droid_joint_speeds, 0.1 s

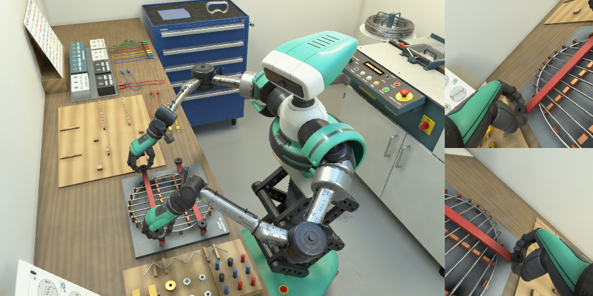R joints 97 47 -86 101 58 -70 58, 597 -147 65, 1 1 -100, 100 3 1, 22, tips 13 29 124, 23 65 125, 7 66 125, -10 42 57, -22 41 52. L joints 73 44 -54 97 55 -76 29, 607 170 67, 0 1 -100, -97 25 1, 21, tips 16 -29 124, 24 -63 125, 6 -65 126, -10 -41 57, -22 -41 52. Torso joints 214. Base. Camera 689 890 965, -28 -73 -63, -94 35 1

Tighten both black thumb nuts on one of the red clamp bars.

[0.11, -0.65, -0.16, -0.40, -0.21, -1.26, 1.93, 0.92, 0.000, 0.000, 0.000, 0.000, 0.000, 0.000, 0.000, 0.000, 0.000, 0.000, 0.000, 0.000, 0.000, 0.000, 0.000, 0.00, -0.10, 0.17, -0.71, 1.42, 0.12, -2.68, 0.94, 0.000, -0.010, 0.000, -0.001, 0.010, 0.000, -0.010, 0.010, 0.000, 0.000, 0.000, 0.000, 0.000, 0.000, 0.000, 0.009, 0.000, 0.000, 0.00]
